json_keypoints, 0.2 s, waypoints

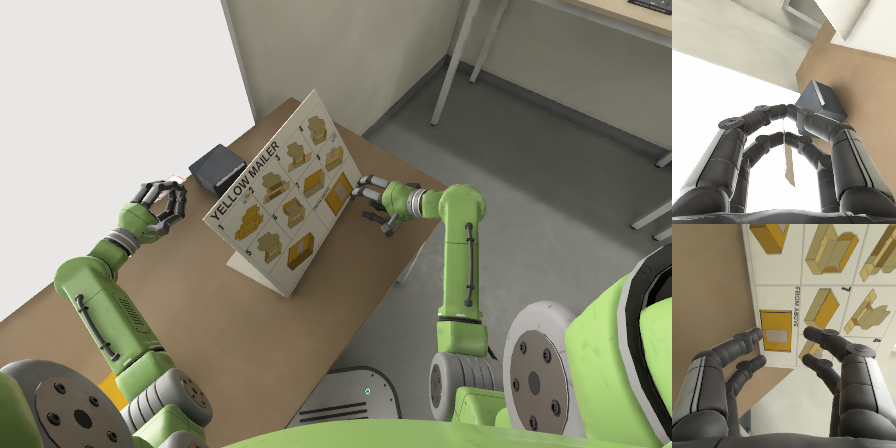R 529 -134 874, 54 59 -60, 34 50 80, 44, tips 18 -30 147, 18 30 146, -18 30 147, -18 -30 147. L 587 299 920, 87 -45 -19, -31 -22 -92, 0, tips 18 7 143, 18 -2 142, -18 -5 143, -18 5 143. Base. Camera 98 -8 1534, 49 -7 -87, -13 -99 0
{"right": {"points": [464.6, -205.3, 945.9, 518.2, -150.2, 848.4, 540.1, -118.3, 899.5], "thumb": [18.3, -30.4, 146.8], "index": [18.4, 29.7, 146.2], "middle": [-18.4, 30.0, 146.6], "ring": [-18.4, -30.2, 146.6]}, "left": {"points": [482.3, 353.0, 942.7, 584.0, 296.9, 910.8, 590.3, 301.4, 929.3], "thumb": [18.4, 6.8, 143.1], "index": [18.4, -2.4, 141.9], "middle": [-18.4, -4.6, 142.8], "ring": [-18.4, 5.1, 143.0]}, "base": [0.0, 0.0, 0.000]}

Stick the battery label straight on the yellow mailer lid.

{"right": {"points": [466.6, -205.9, 944.8, 519.9, -150.7, 847.1, 541.9, -118.7, 898.4], "thumb": [18.3, -30.5, 146.8], "index": [18.4, 29.4, 146.2], "middle": [-18.4, 30.3, 146.6], "ring": [-18.4, -30.4, 146.7]}, "left": {"points": [484.2, 352.5, 941.7, 585.9, 296.4, 909.8, 592.2, 300.8, 928.2], "thumb": [18.4, -16.0, 127.7], "index": [18.4, 28.9, 117.6], "middle": [-18.4, 29.9, 116.2], "ring": [-18.4, -29.2, 116.4]}, "base": [-12.9, 2.0, 0.000]}
